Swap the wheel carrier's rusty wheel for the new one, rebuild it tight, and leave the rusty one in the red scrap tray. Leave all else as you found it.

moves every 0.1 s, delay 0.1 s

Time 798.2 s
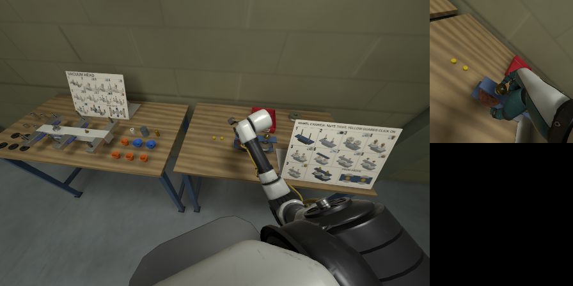C550 R537644381499600500511500599042t515508624i516588625m506543574r490541566l478539559e555630287 E478550

Ri500488500
R500499499
R501499504
R502499508i500488500
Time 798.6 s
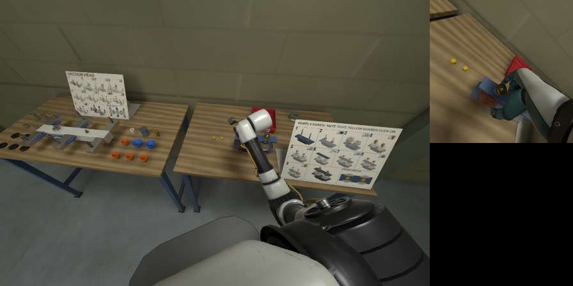C550 R537644381499600500511500599042t515508624i515587625m506543574r490541566l478539559e555630287 E478550

R502499509
R501499509
R501499507i500499499
R500499504i500507500
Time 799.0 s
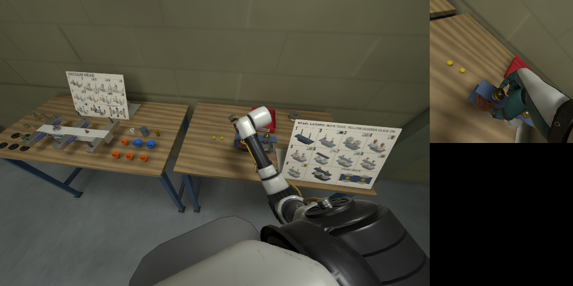C550 R538644386499600500511500599036t515508624i515575625m506543574r490541566l478539559e555629290 E478550

Ri500509500
Ri500508500
hold
hold
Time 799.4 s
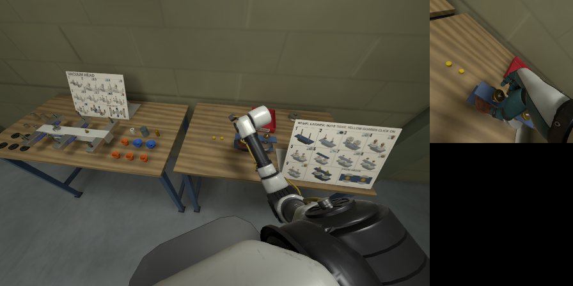C550 R538645387500600500511500599040t515509624i515584625m506543574r490541566l478539559e554628291 E478550

hold
R500499499t500506500i500494500
hold
Ri500494500
R499499499t500504500i500495500
hold
